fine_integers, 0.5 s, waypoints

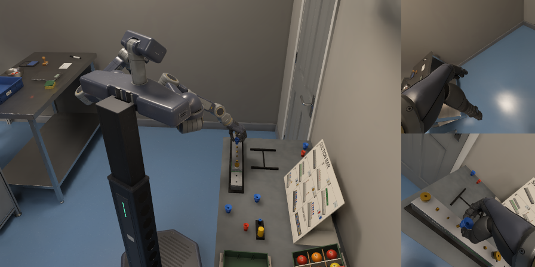R 502 -213 969, 1 0 -100, 62 -78 1, 20, tips 15 28 123, 24 63 125, 6 64 125, -10 43 55, -22 42 51. L 425 451 1184, 0 -1 -100, -82 -57 0, 96, tips 15 12 123, 21 -106 124, 4 -106 125, -13 -107 122, -28 -104 102. Base. Camera -813 -926 2023, 67 49 -56, 58 -81 -2
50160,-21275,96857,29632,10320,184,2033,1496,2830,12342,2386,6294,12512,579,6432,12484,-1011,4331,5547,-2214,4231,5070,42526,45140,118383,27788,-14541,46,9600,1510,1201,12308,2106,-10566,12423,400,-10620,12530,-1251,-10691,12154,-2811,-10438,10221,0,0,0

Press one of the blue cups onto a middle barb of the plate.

50322,-21223,96187,29576,10298,-81,573,1620,3688,12123,2323,5869,12403,604,6047,12314,-1038,4286,5564,-2178,4229,5066,42585,45085,118390,27800,-14547,33,9600,1510,1201,12308,2106,-10566,12423,400,-10620,12530,-1251,-10691,12154,-2811,-10438,10221,3,4,0
